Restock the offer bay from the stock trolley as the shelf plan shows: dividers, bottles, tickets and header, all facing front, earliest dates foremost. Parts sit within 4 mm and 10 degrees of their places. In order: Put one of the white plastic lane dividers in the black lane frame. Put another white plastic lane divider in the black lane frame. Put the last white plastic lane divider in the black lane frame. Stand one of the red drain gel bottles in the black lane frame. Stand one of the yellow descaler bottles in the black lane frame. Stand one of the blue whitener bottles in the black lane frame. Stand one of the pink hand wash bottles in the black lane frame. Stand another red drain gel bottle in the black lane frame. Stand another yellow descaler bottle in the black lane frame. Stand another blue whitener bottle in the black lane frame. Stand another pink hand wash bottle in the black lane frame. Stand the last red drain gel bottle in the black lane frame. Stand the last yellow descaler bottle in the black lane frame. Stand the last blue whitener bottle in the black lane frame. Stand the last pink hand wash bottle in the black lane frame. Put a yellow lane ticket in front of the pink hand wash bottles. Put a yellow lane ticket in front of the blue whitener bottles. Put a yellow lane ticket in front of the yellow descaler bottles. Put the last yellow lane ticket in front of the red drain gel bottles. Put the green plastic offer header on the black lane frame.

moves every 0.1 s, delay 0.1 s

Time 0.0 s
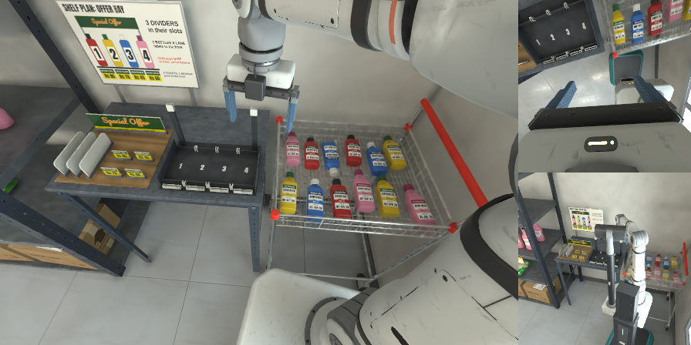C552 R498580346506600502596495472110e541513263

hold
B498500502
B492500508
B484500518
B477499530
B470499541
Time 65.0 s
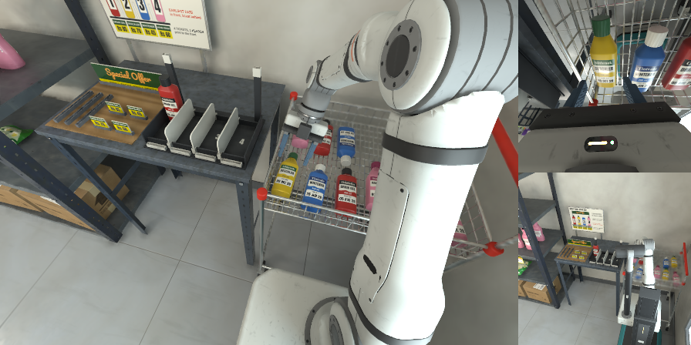C552 R522630363481594471594509468066e543525304

R500505500
R500502500
hold
hold
R500504501
R500511502
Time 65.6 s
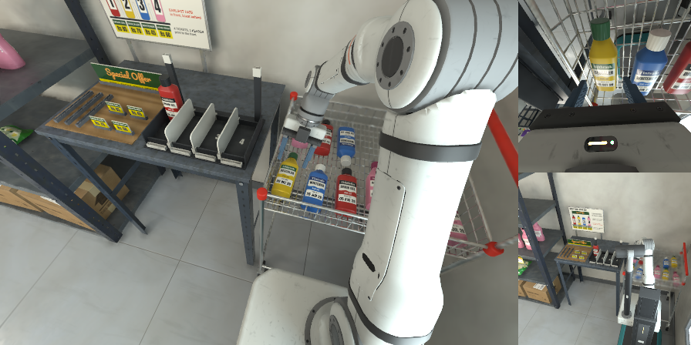C552 R522631363481594471594509468066e543526305

R499521503
R497528503500499500500
R496530502
R497527501
R498519501
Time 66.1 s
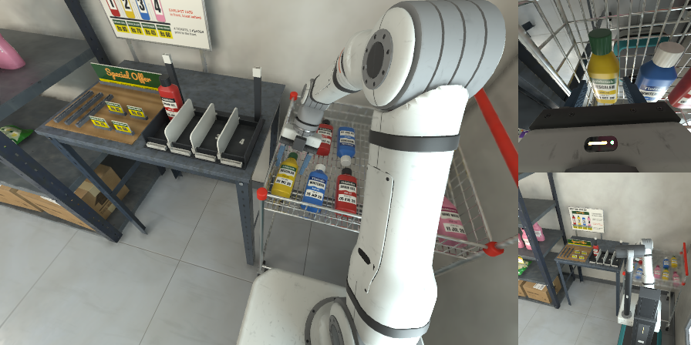C552 R521643364481594471595509469066e542531313

R499511501
R499504500
hold
hold
R500500500500500500481
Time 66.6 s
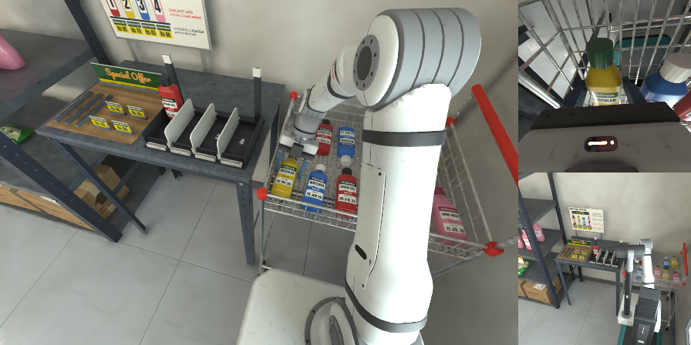C552 R521647364481594471595509469066e542532314

hold
hold
hold
hold
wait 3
R501493500
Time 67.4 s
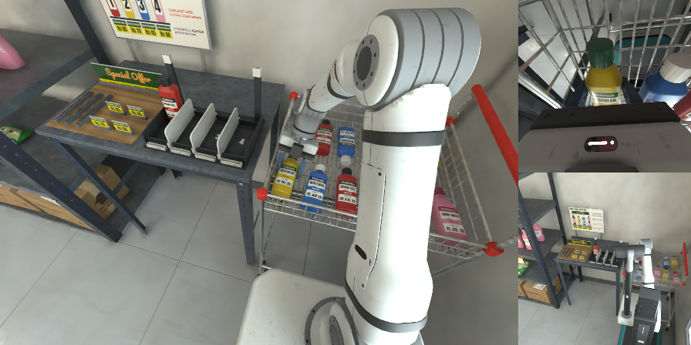C552 R521647364481594471595509469059e542532314

R502483500
R504469499
R504457499502500499500
R501447504508500496500
R495441509515500493500
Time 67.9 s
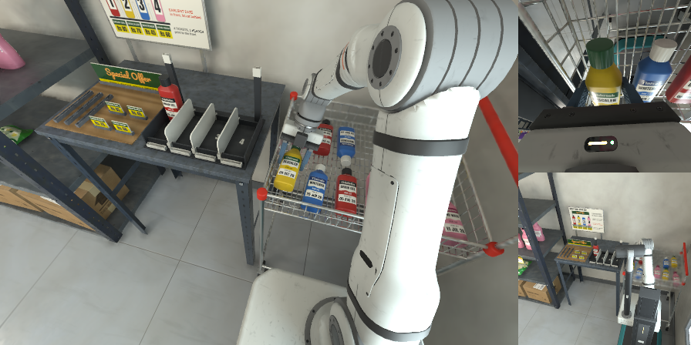C552 R522631365484596476595508469059e542525303

R490441514521500491500
R486444517525500491500
R482447520526500491500
R477449521526499490500
R469454523526499490500
